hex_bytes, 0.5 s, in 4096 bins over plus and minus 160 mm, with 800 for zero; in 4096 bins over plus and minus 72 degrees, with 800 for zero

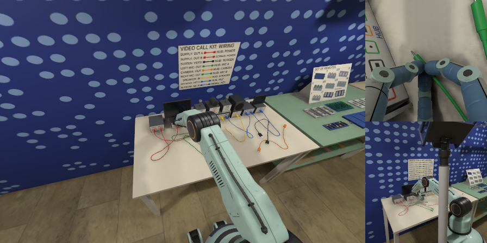R 135 718 658, 63 69 35, -61 72 -33, 3, tips 0 -11 147, 8 2 143, -8 2 143. Base. Head -14 44. Camera 731, 0 69 72, 100 0 0

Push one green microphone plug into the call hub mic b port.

800800800800800800FFF8008277EA8188148277EA834829800800800800800
